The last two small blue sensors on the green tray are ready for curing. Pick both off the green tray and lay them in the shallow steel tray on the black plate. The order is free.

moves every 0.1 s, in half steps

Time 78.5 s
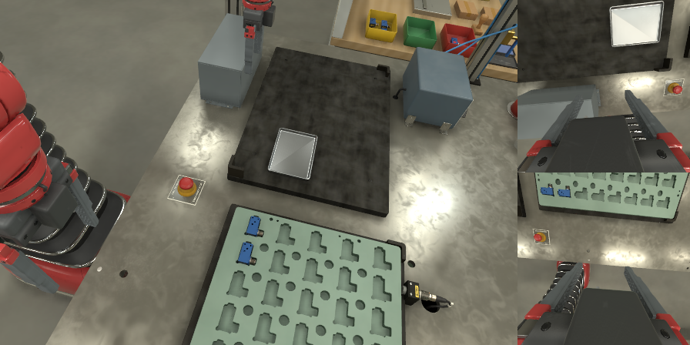C552 R451603301500600500477500403080e404541316 L507627444500600500477500403080e462565462

R498498501500500500475 L496498502
R505502502499500498500 L498498501
R515508503497500495500e513516504
R535520507495500489500e519532511
R557534511494500483500e524550517 Le502496499
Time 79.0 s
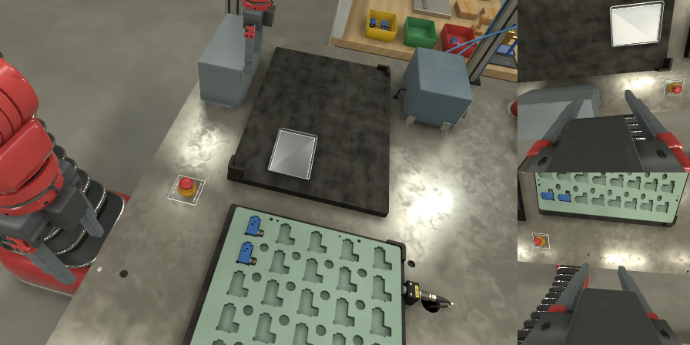C552 R456605302504600498477499403055e406543317 L507627444500600500477500403080e462565462

R578546516493500477500e528556524 Le504498498
R591558525491498473500e531570534 Le504500498
R588556527490498471500e525568536 Le502500499
R573546528492498475500
R557534525494500479500e514552531 Le504498498
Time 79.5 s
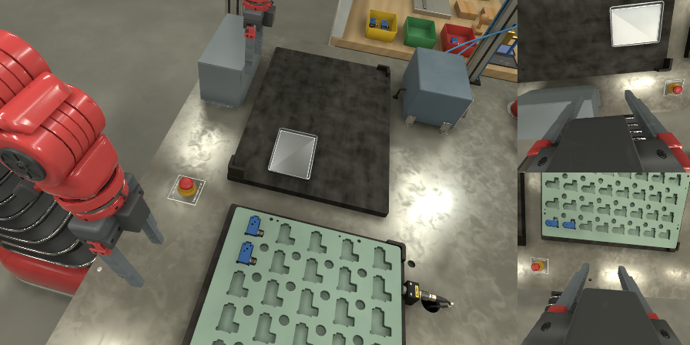C552 R473617306520598493477497403055e411556322 L507627444500600500477500403080e462565462

R548530523495500482500e519566537
R549530525494500480500e528586551
R550538528494500480500e532596567
R553542534496500479500e533592573
R555548537496500479500e532588580
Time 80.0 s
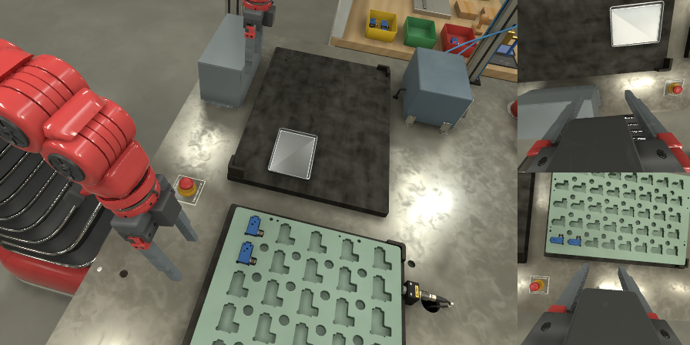C552 R484623310532594490477497403055e416573333 L507627444500600500477500403080e462565462

R562558547494500476500e529592593
R569566557493500470500e528602607
R570578567493500468500e526612617
R565584570493500468500e518616614
R557590572493500470500e509618601
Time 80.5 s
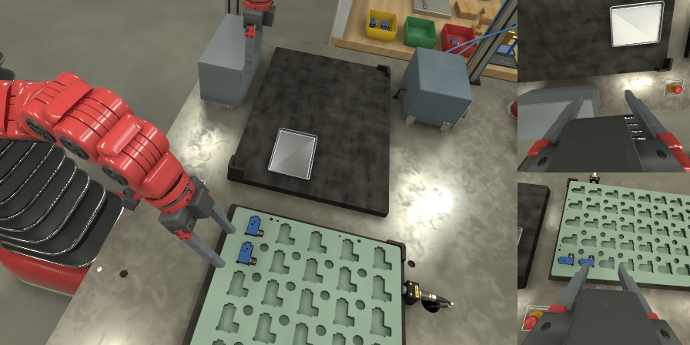C552 R500640323552584487477499403055e423594355 L507627444500600500477500403080e462565462

R550592567494500471500e492606581
R537584555496500475500e484590557
R525576545497500481500e482568540
R514558527
R507538514 L497496499
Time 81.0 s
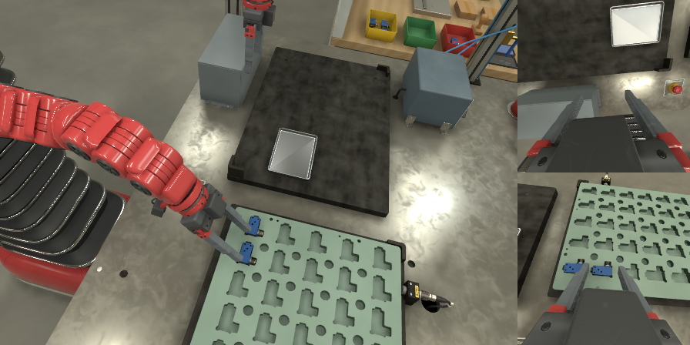C552 R507658333562577485477500403055e421611367 L507627444500600500477500403080e462565462

R502520504500500496500
R501506502 L497498499
hold
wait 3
R497496499
R497494499
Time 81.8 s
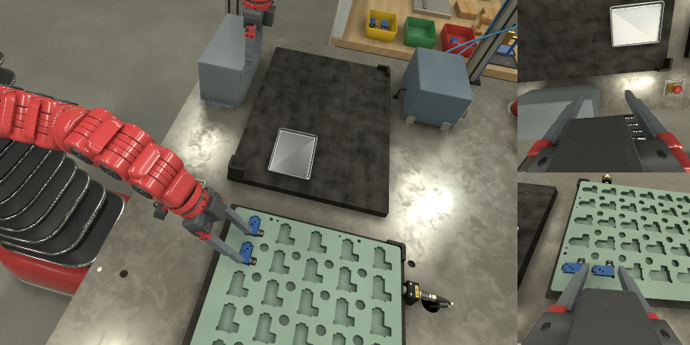C552 R507660333564576485477500403055e420614367 L507627444500600500477500403080e462565462

hold
hold
hold
R497508499
R497520499
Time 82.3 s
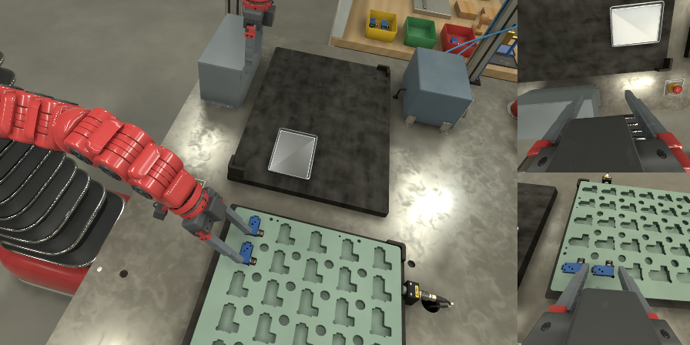C552 R507660333564576485477500403055e420614367 L507627444500600500477500403080e462565462

R497528499
R497528499
R497522499
R497516499
hold
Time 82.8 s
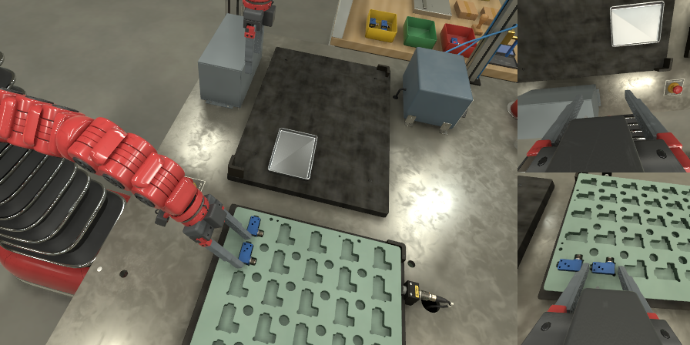C552 R507665333564576485477500403055e419616366 L507627444500600500477500403080e462565462

hold
hold
R496498502499500498460
R496498502499500498460
R496498502500500500460
hold
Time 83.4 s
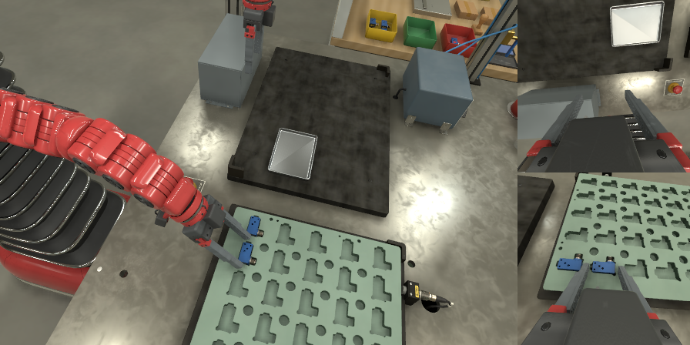C552 R507666333564575485477500403055e418617367 L507627444500600500477500403080e462565462

hold
hold
hold
R498496501500500500460
R498496501500500500490
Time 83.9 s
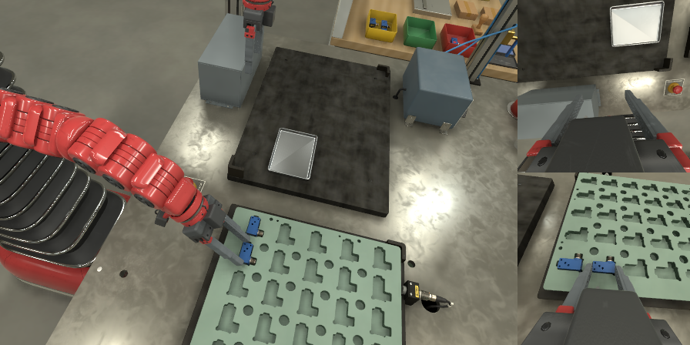C552 R507666333564576485477500403043e419617367 L507627444500600500477500403080e462565462

R500498500500500500490
R497492499500500500490
R497478499
R498462501
R498450501
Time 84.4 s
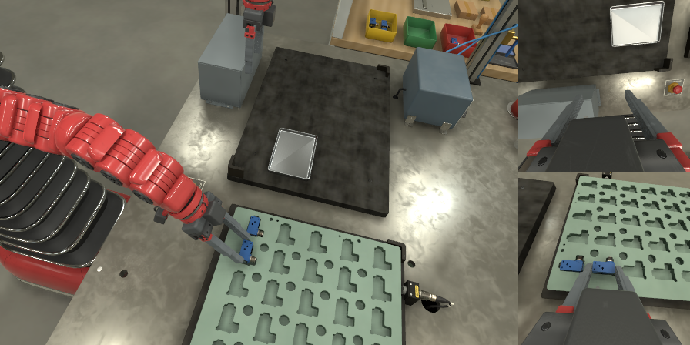C552 R507662333564576485477500403043e419615367 L507627444500600500477500403080e462565462

R498452501
R498468501
R500484500
hold
hold
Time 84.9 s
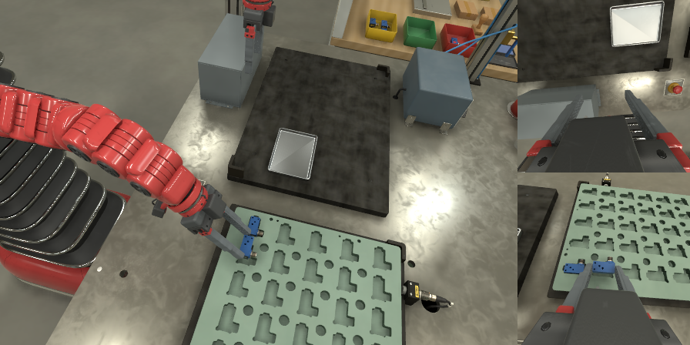C552 R507657333564576485477500403043e420613368 L507627444500600500477500403080e462565462

hold
R503492514499498498500
R507488532
R517486563499494498500
R525486588500490500500
R531488614500486500500
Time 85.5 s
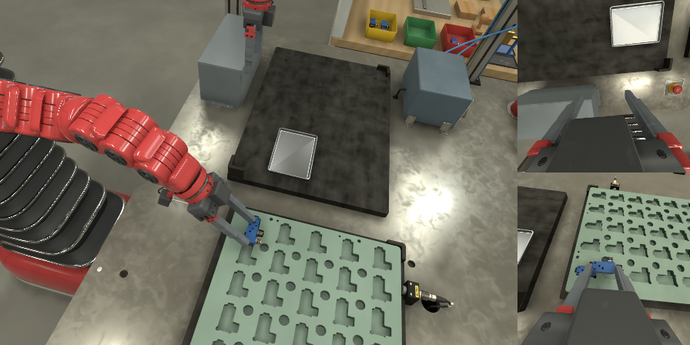C552 R510656342565575487480500402043e421612373 L507627444500600500477500403080e462565462

R536492628500484500500
R537494634499484498500
R537496634499484498500
R536498637500482500500
R536498637502482499500e529474521
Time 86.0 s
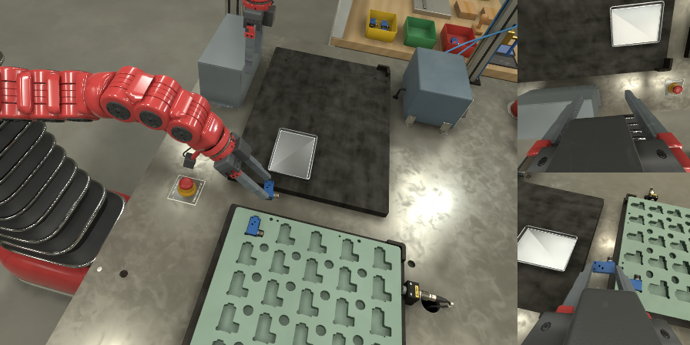C552 R519655370565575494492499400043e425609383 L507627444500600500477500403080e462565462

R537496634502482499500
R537496634502482499500
R535500635502482499500
R535502635502484499500
R532504625502484499500
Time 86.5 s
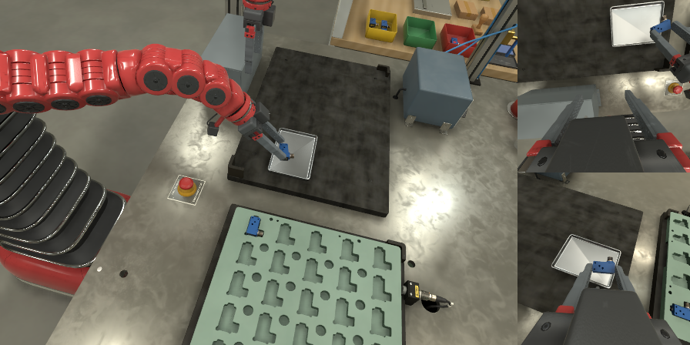C552 R529656400566575502505499400043e434601389 L507627444500600500477500403080e462565462

R530508608502486499500
R520514575
R511516544503496501500
R502512517
hold
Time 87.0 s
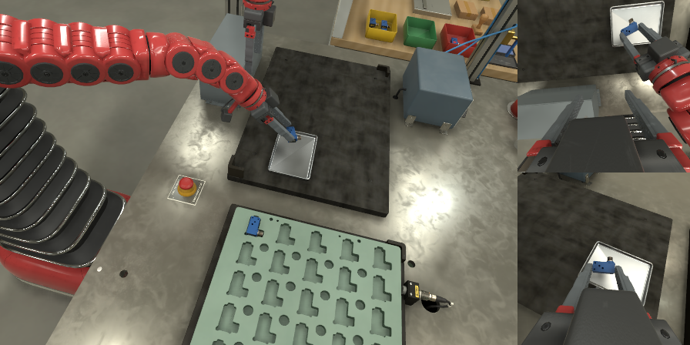C552 R534659416566575507511500401043e443594395 L508627444500600500477500403080e462565462

hold
hold
hold
hold
R495498498
R495500498
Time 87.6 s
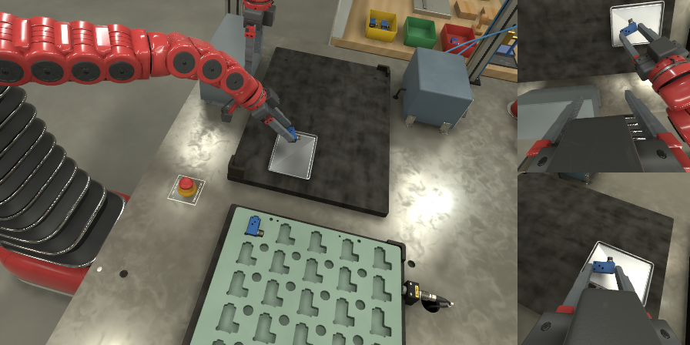C552 R534659416565575507511500401043e443594396 L507627444500600500477500403080e462565462

hold
R495498498
hold
hold
hold
R495510498500498500500
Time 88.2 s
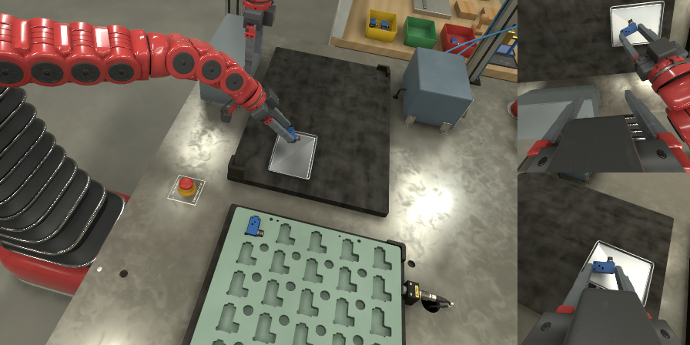C552 R534660416565575507511500401043e443594396 L507627444500600500477500403080e462565462

R495522498
R495528498
R496524500
R495518498
R495514498500500500514
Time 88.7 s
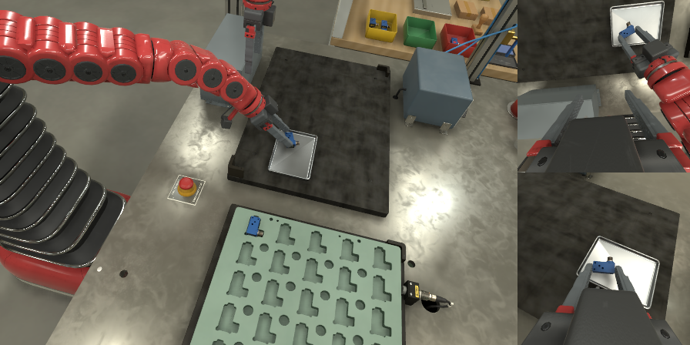C552 R534665416565575508512500401043e444596396 L508627444500600500477500403080e462565462

R493506499500500500512
hold
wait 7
R495496498
hold
hold
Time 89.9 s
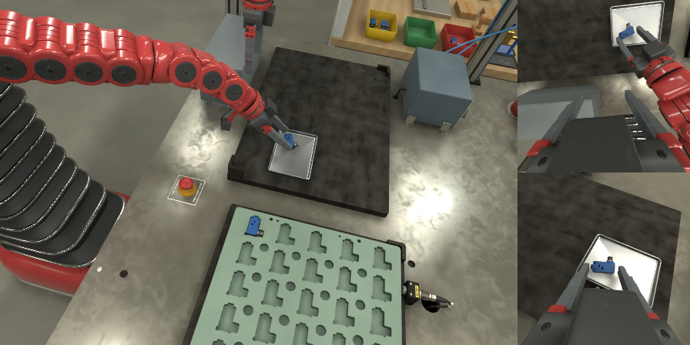C552 R534666416565575508512500401055e444596397 L507627444500600500477500403080e462565462

R495482498
R494468496
R490452480500502500500
R484444459500506500500e484480461
R476448427500510500500e470494446
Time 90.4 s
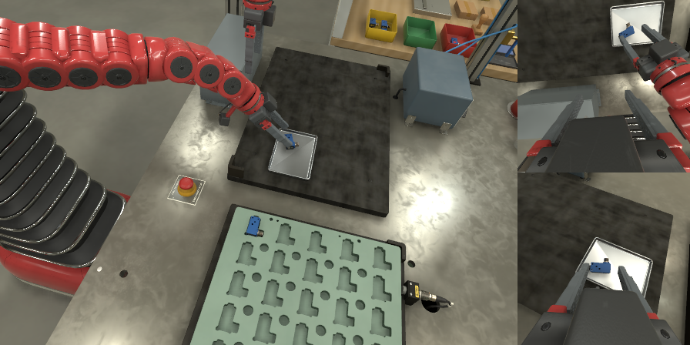C552 R533660413566575507510500401055e441595393 L508627444500600500477500403080e462565462

R465462401500514500500e459508438
R461476380500516500500e450524438
R459488375500518500500e449526445
R460492374500518500500e451534462
R461494376500520500500e455542487
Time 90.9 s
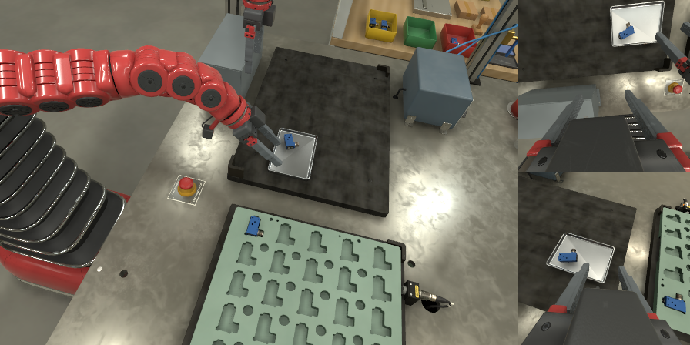C552 R525654390566575499499500400055e430599382 L507627444500600500477500403080e462565462

R460498374500520500500e464554509
R456504370498520501500e473556514
R454506371498520501500e481550503
R456506374498520501500
R462508387497518499500
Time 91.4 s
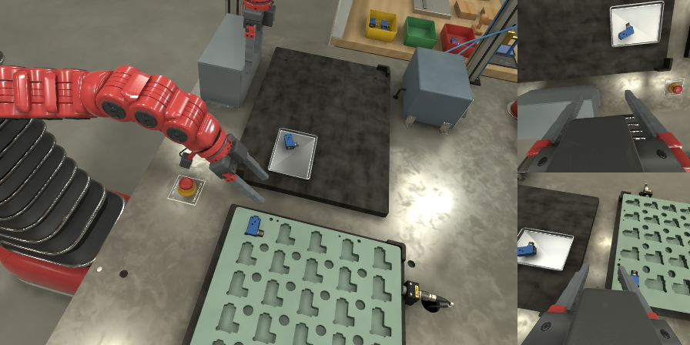C552 R516655363565575491485501401055e423609383 L507627444500600500477500403080e462565461

R469512404498516501500
R478518435
R485520463498506501500
R492518484 L497498499
hold
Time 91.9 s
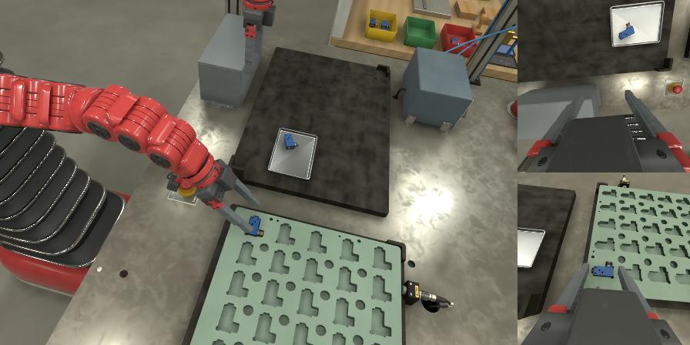C552 R511659349564576486478500402055e421613378 L507627444500600500477500403080e462565462

hold
hold
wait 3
R500498500
hold
hold
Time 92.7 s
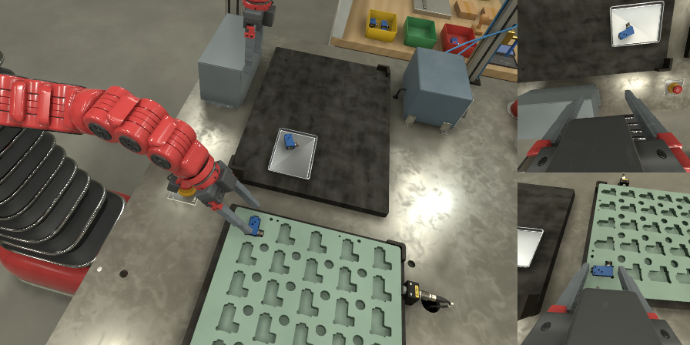C552 R511659349564576485478500403055e421613378 L507627444500600500477500403080e462565461

hold
R498508501
R498520501499502498500
R498530501
R498528501
